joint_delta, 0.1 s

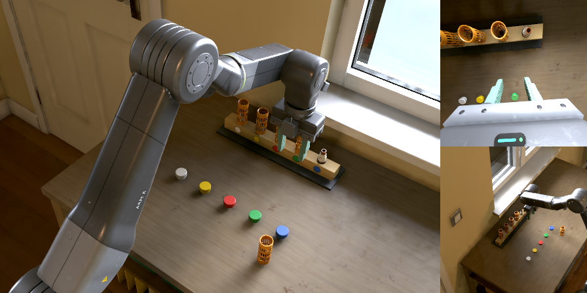R joints 1 50 60 0 70 -1, 680 -79 135, 0 -1 -100, 1 -100 1, 46. Torso joints 455. Base. Camera -86 -402 940, 59 40 -70, 59 -81 3

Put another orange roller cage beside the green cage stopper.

R490546402501550509500
